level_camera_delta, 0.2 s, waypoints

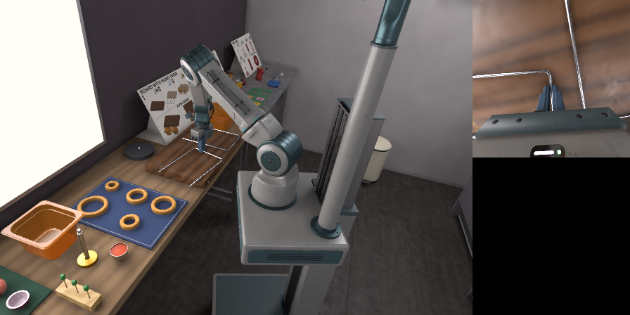R -111 776 1232, -1 100 0, 53 0 85, 5. Base. Camera 833, 4 55 83, 100 -7 0

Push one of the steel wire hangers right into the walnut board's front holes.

R536500484500535500495
